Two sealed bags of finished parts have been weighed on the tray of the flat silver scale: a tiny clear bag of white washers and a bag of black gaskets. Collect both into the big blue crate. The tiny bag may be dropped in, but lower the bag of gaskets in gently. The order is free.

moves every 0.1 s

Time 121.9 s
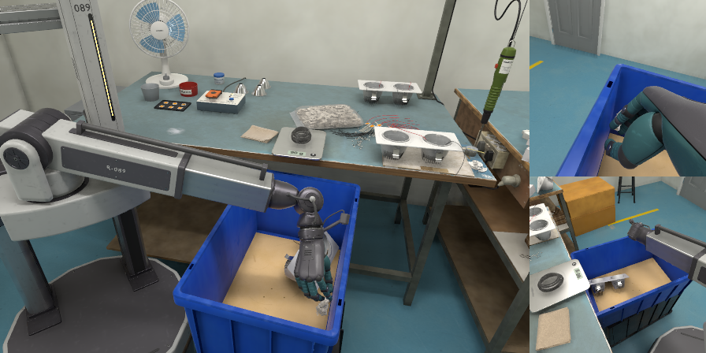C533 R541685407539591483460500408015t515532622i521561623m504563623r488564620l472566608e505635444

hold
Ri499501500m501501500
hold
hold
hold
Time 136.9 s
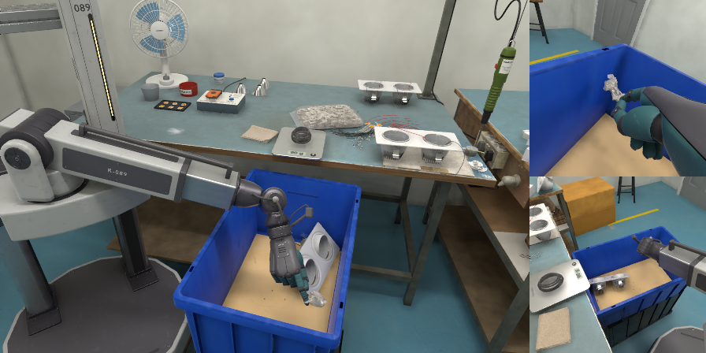C533 R526691420534594498494500400000t534581595i529610616m506529575r492526569l480529567e483637449

Rt499497500
Rl501500498
Ri500501500
hold
hold
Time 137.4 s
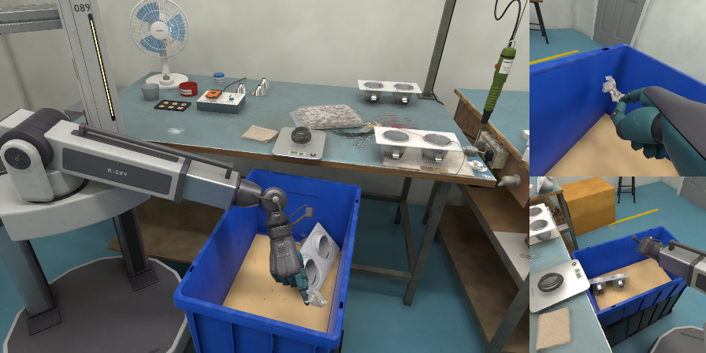C533 R526691420534594498494500400000t533578595i528609616m506529574r492526568l481529564e483637449

Ri501501499
hold
Ri500501499
hold
hold
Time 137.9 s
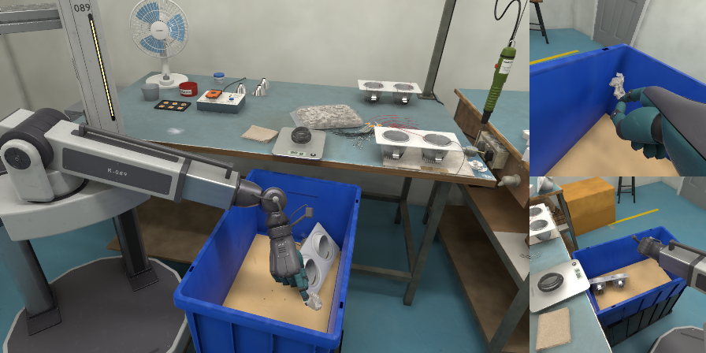C533 R526691420534594498494500400000t533578595i529610615m506529574r492526568l481529564e483637449

hold
hold
hold
hold
hold
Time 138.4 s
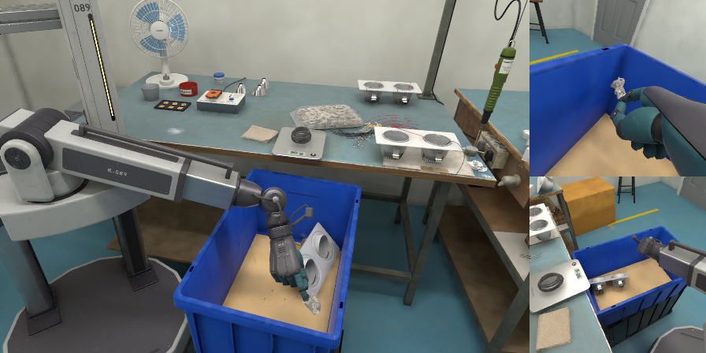C533 R526691420534594498494500400000t533578595i529610615m506529574r492526568l481529564e483637449

hold
Rt500499500
Rt499490510i499498501m500502508r500500503
Rt496468523i496496503m500515530r499503519l500500506
Rt491437528i494495503m499545546r496530548l497513529
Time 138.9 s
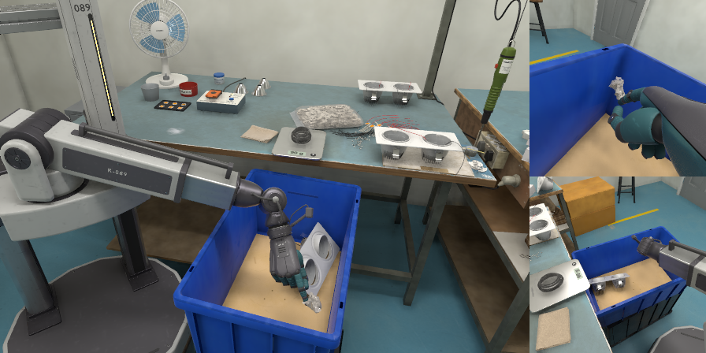C533 R526691420534594498494500400000t532567606i527609617m507532586r492526574l481529566e483637449

Rt487434518i494493503m498565538r496565548l492545540
Rt488446505i497496501m498560517r497573528l494564527
Rt490468498m500536503r500543506l496554507
Rt495483498i500501500m500514499r500517498l497530495
Ri500500501r500509497l499513495
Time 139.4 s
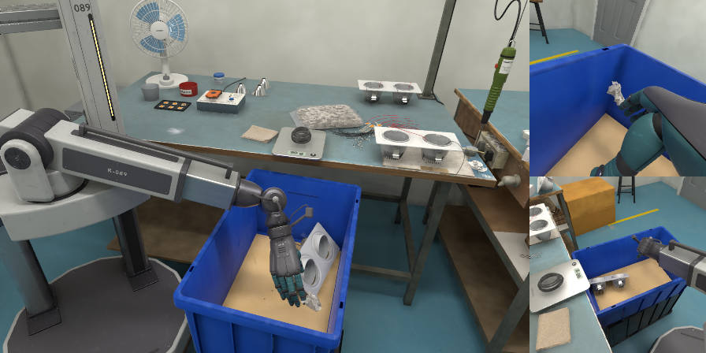C533 R526691420534594498494500400093t516493623i521603619m504604623r488598622l473595602e483637449

Ri500501500l499507497
hold
hold
hold
Ri499501500
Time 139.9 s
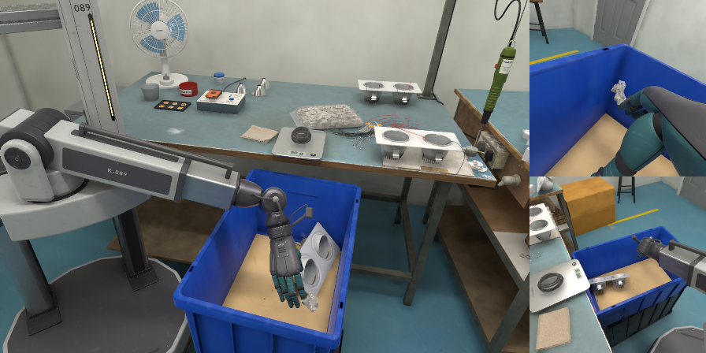C533 R526691420534594498494500400093t515489622i522603619m503606622r488606619l472602598e483637449

hold
Rm501498501
R499501501502499501500t500504500i499497501m501495501r500496500l500498501
R498505505504497503500t500506499i500496501m501495500r500494500l500497502
R497508509506496505500t500508499i500493502m500493499r500492500l500495503
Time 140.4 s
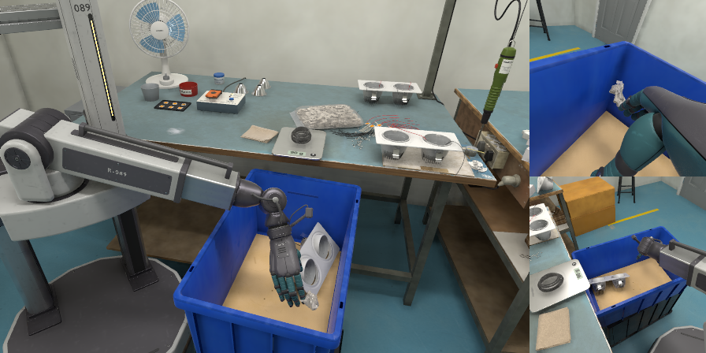C533 R525692421532595501496502400093t515493622i521601620m504602623r488602619l472600599e483637449

R496511513508495506500t500509499i500492502m500491499r500491500l500493503
R496513514509494507500t500510500m500490500r500490500l500492504
R496513514510493507500t499510500i500493501m500489500r500489500l501493503
R496514513510493507500t499511500i500492501m500489500r500489500l501495502
R497515512510493507500t500509500i500490501m500489500r500489500l500494502
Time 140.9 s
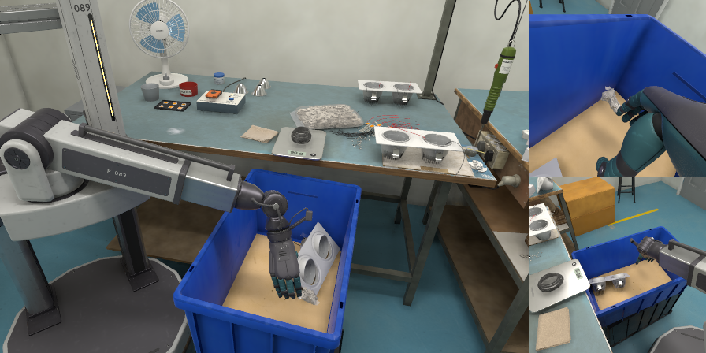C533 R523699430519596519506519402065t515508622i521589622m504586623r488586619l472589604e484638447

R497516510509493507500t500507500i500490501m500489500r500489500l500492502
R498518508509493507500t500505500i500489500m500489500r500489500l500490502
R499519505510493507500t500505500i500489500m500489500r500489500l500492502
R500521503510493508500t500506500i500490500m500489500r500489500l500494501
R500521501509493508500t500507500i500489500m500489500r500489500l500493501
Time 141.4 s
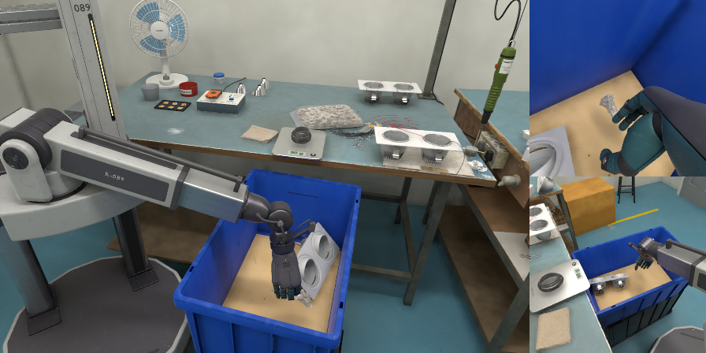C533 R521710435503593538514537408037t515518622i521573623m504569623r488569620l472577607e489644442

R500522499509494507500t500507500i500489500m500495500r500495500l500492501
R501519499508495506500t500508500i500494500m500495500r500495500l500491500
R501514499506496505500t500509500i500494499l501495500
R500508498504497503500t500510500i500496499l501494500
Rt500504499i500496499m500499500r500496500
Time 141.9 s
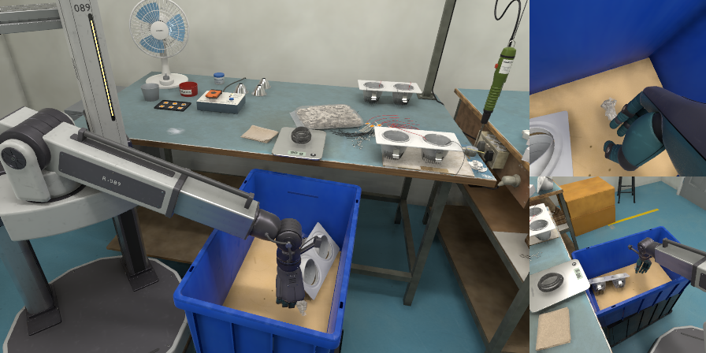C533 R521718435490587549518550415015t515530622i522562623m504559622r488560620l473567608e494651436

R500500499t499500500i499500500m500501501r499500500l500499500
Rt500502500i499499500r500501500l500498500
Rt500504499i499500500m500501500r500500499l500496500
Rt501513496i499494499m500498499r500496500l500494500
Rt500502500i499496499m500503501r500501500l500499500
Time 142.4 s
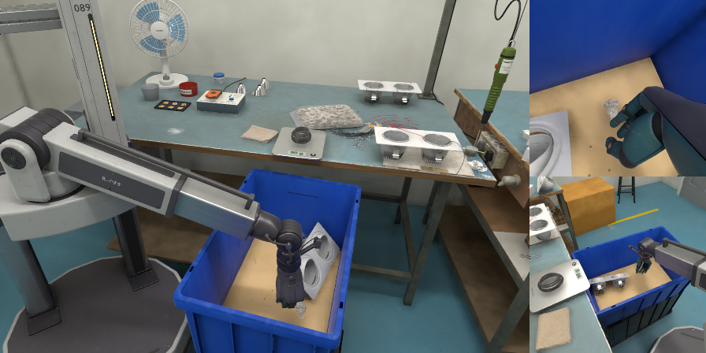C533 R521718435489587549518550415008t515537620i521563623m504556621r488558619l472561608e494651435

Rt500503499i499496499m500501501r500499500l500499500
Rt500495502i499497499m500507502r500501500
Rm500506502r500502500l500502500
Ri500495499
Ri499495499m500506503
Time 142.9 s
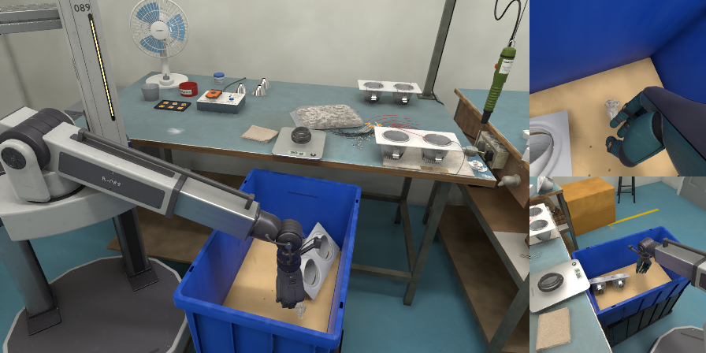C533 R521718435489587549518550415010t515535621i522563623m504559622r487560619l472562608e494651435

Ri499494499m500503502
Rm501503501
Ri499494499
hold
hold
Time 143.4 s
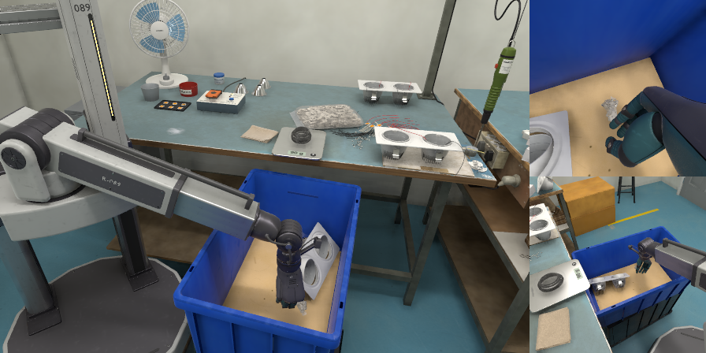C533 R521718435490587549518550415009t515535622i522562623m504557621r487561619l472562608e494651435

Ri499494498
Ri499493498m500509503
Ri499494498m500508503
hold
Rm500499500
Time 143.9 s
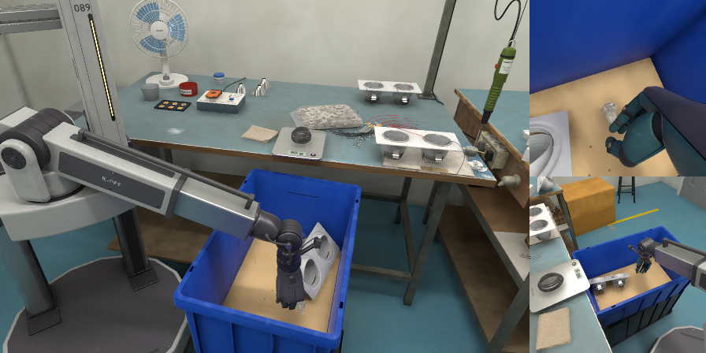C533 R521718435490587549518550415010t515535622i520555621m504565624r487561619l472562608e494651435

Ri500503501m500496499
Ri501504501
Ri501505501m500496498
Ri501506502m500494498
Ri500506502m500493497
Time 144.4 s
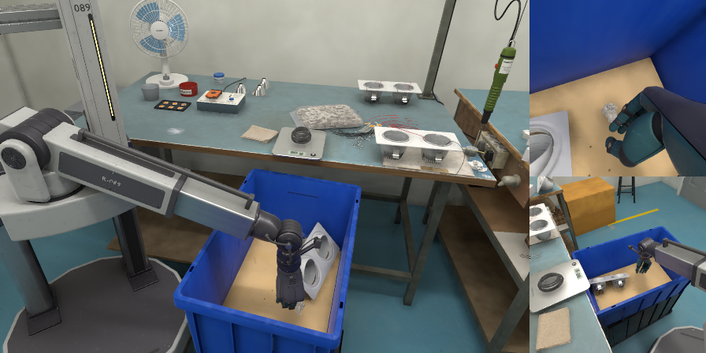C533 R521718435490587549518550415011t515535622i521557621m504565625r487561619l472562608e494651435

Rm501492497
Ri500505500m501491496
Ri500505500m501491496
hold
Ri499502500
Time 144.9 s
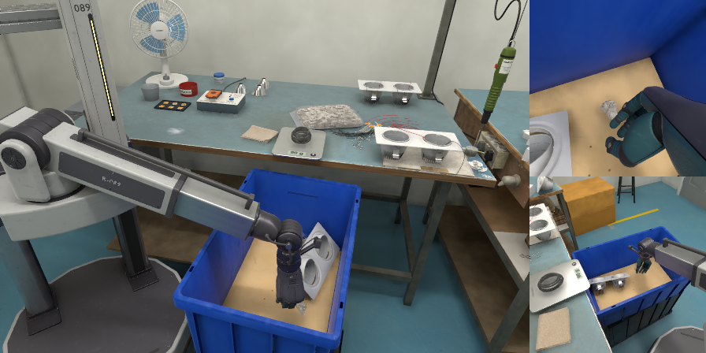C533 R521718435490587549518550415009t515535622i522563622m504556621r487561619l472562608e494651435

Ri499498500m501500500
Ri499495499m500501501
Ri499493498m500502501
Ri499491498m500503502
Ri499490498m501504502
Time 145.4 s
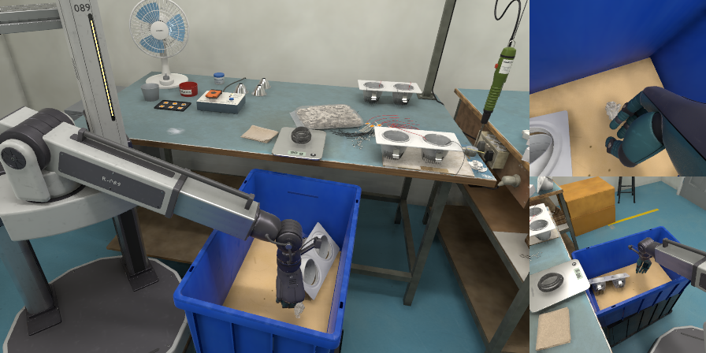C533 R521718435490587549518550415008t515535622i522560622m504556621r487561619l472562608e494651435

Ri499489497m501505502
Ri498488496m501506502
Ri498490496
Ri498491497
Ri500499500m499500500
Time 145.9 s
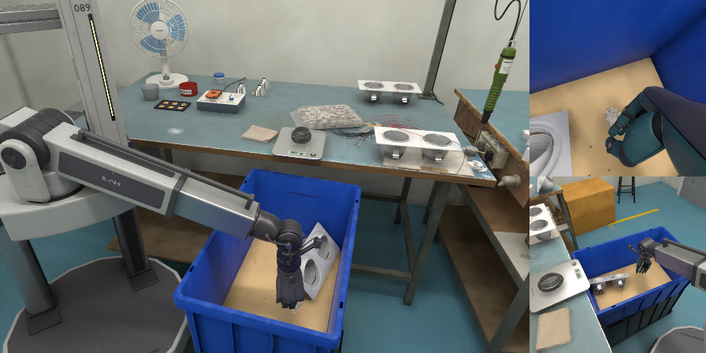C533 R521718435490587549518550415005t515535622i520548618m505561623r487561619l472562608e494651435

Ri500504502m499499500
Ri501509503
Ri501511503m500499499
Ri501510502
Ri501508501m500498499
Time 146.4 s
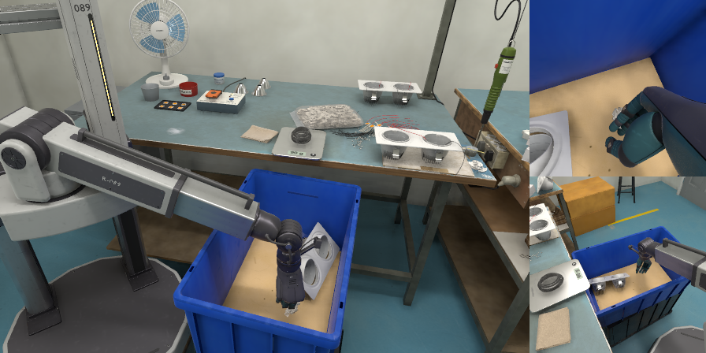C533 R521718435490587549518550415010t515535622i521558621m504561623r487561619l472562608e494651435

Ri500504501
Ri500501500
Ri500497499m501499500
Ri500495499
Ri499494499
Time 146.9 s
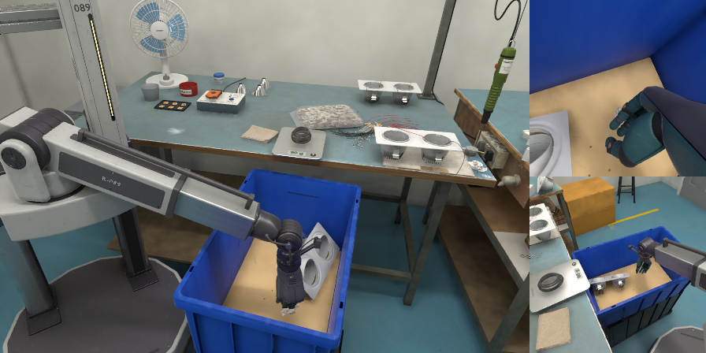C533 R521718435490587549518550415009t515535622i521559621m504559623r488561619l472562608e494651435

Ri499493498
Ri499493498
hold
Ri500495498m500503501
Ri500495498
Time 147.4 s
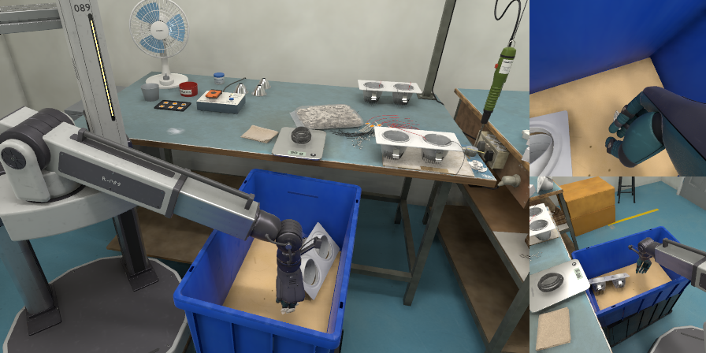C533 R521718435490587549518550415006t515535622i521554620m504557622r488561619l472562608e494651435

Ri499495498m500504502
Ri499495498m499505502
hold
Ri500495498
Rm500505502
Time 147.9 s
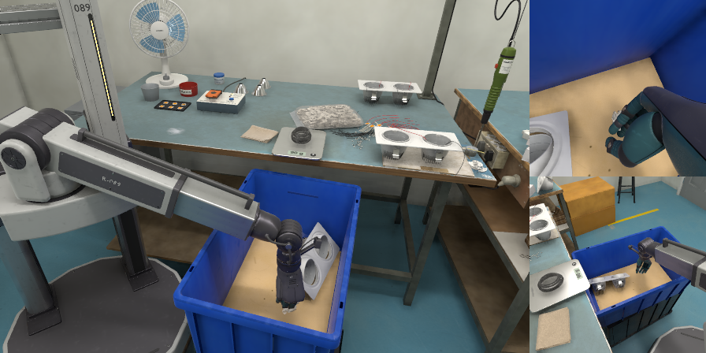C533 R521718435490587549518550415005t515535622i521552619m504558622r488561619l472562608e494651435

Ri499495498
Rm500506501
Rm500506501
Rm500506502
hold
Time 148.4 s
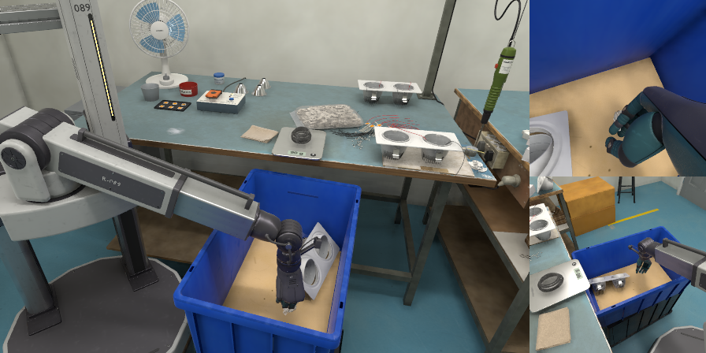C533 R521718435490587549518550415005t515535622i520552620m504558622r487561619l472562608e494651435

Ri500494498m501507503
Rm501507503
Rm501507503
hold
hold
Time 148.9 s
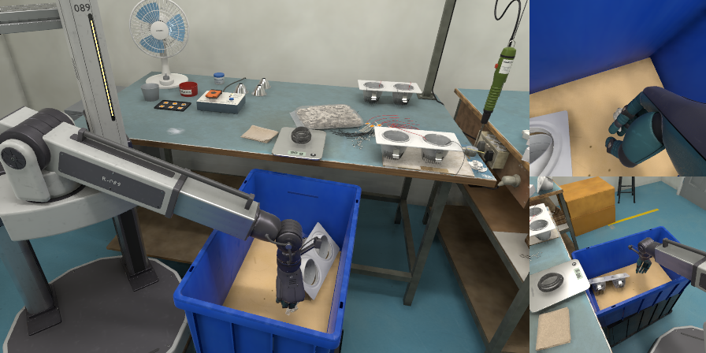C533 R521718435490587549518550415007t515535622i521553620m504560623r487561619l472562608e494651435

Ri500493497
hold
Ri499493497m500506501
Ri499492497
hold
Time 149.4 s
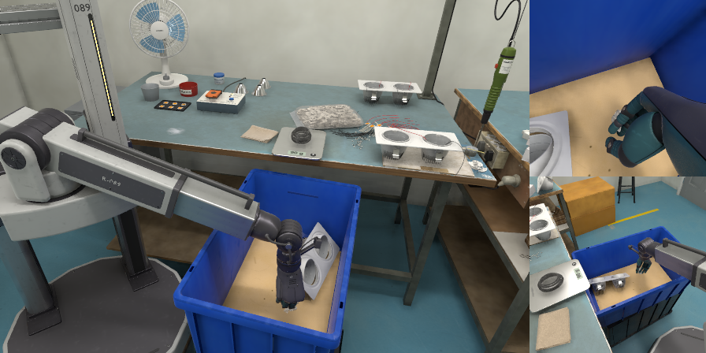C533 R521718435490587549518550415006t515535622i521552620m504560623r487561619l472562608e494651435

Ri499492497m500507502
Ri498493497
Ri498494497
hold
Ri499495498
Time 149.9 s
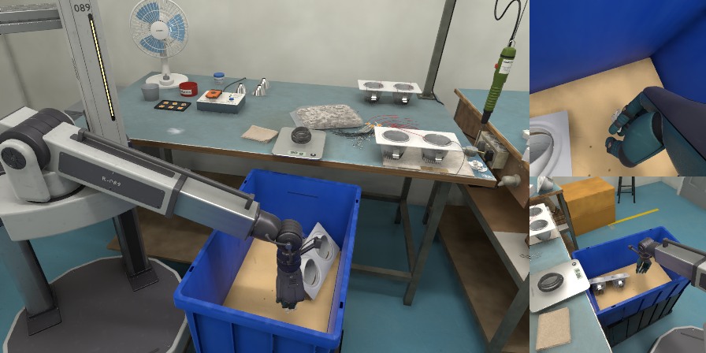C533 R521718435490587549518550415006t515535622i520552620m504560623r487561619l472562608e494651435

hold
hold
hold
hold
hold
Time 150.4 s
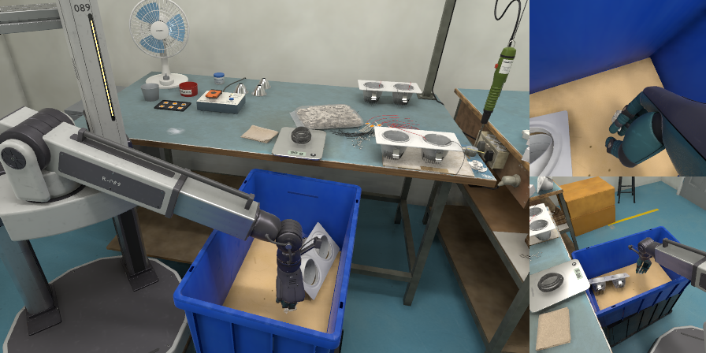C533 R521718435490587549518550415008t515535622i520554620m504561623r487561619l472562608e494651435

Ri500492497
Ri500492497
Rm501504501
Rm501503501
hold
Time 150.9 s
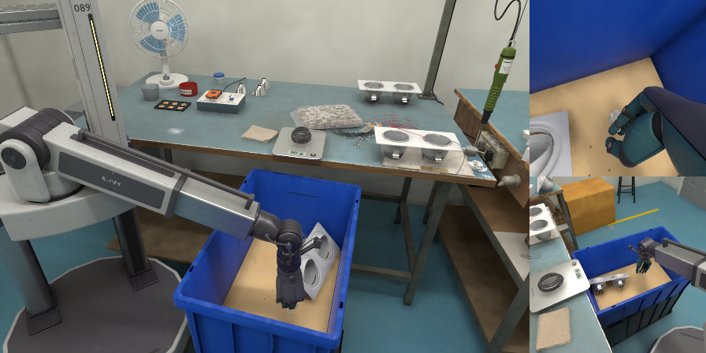C533 R521718435490587549518550415006t515535622i520551619m504561623r488561619l472562608e494651435

hold
Ri500495498
Ri500496498m500503501
Ri499496499m500503502
hold
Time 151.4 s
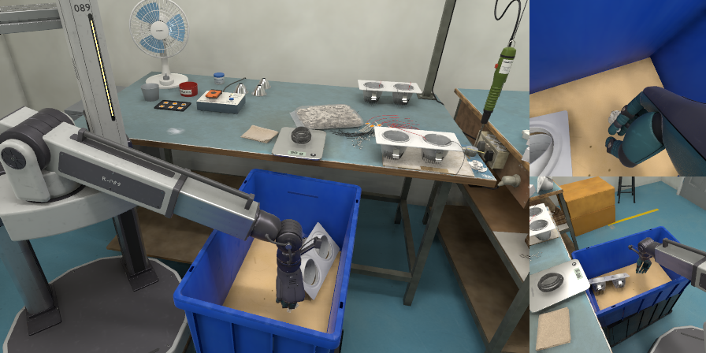C533 R521718435490587549518550415006t515535622i521551619m504561623r487561619l472562608e494651435

Ri499497499
Ri499498498
Ri499499499
Ri499499499
Ri499495499m501503501
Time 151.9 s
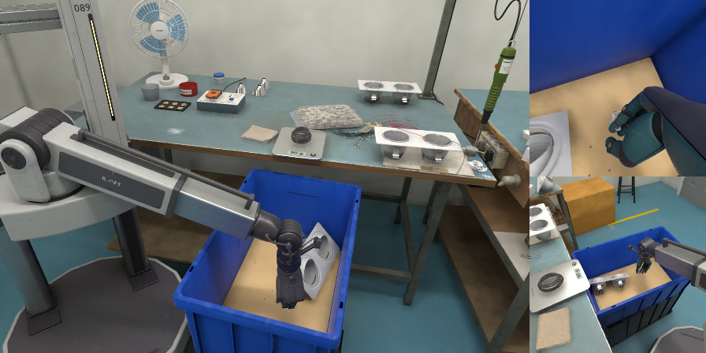C533 R521718435490587549518550415008t515535622i521555621m503560624r487561619l472562608e494651435

Rm501503500
Ri499494497
Ri498493497m502504501
hold
Ri497490497m502506502
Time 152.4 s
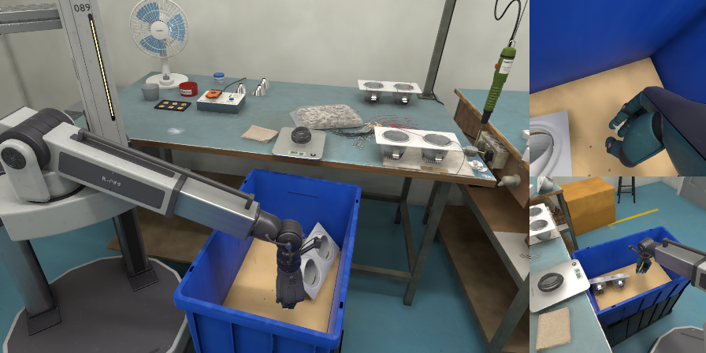C533 R521718435490587549518550415010t515535622i523561622m503558622r487561619l472562608e494651435

Ri497486496
Ri497484495
Rm503507503
Rm503508503
Rm503510503
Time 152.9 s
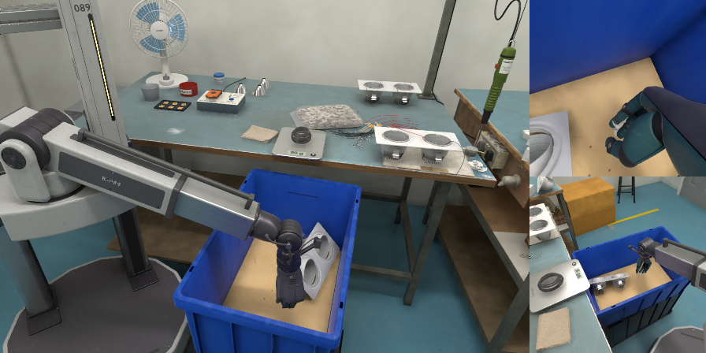C533 R521718435490587549518550415010t515535622i523564623m504556621r487561619l472562608e494651435

Ri496482495m503512504
Rm503512504
Rm503513504
hold
Rm503514504
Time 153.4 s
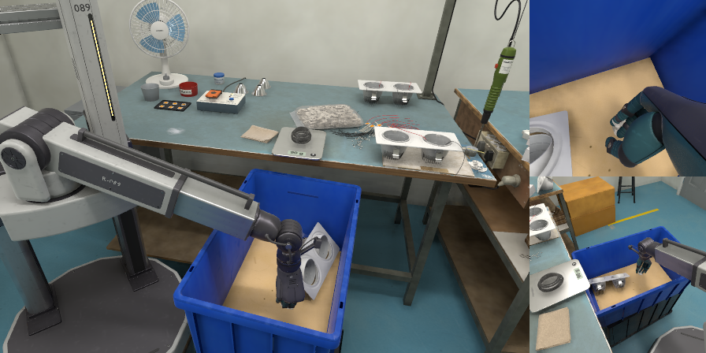C533 R521718435490587549518550415012t515535622i522567623m504557622r487561619l472562608e494651435

Rm503515504
hold
Rm503515503
hold
Rm503516503
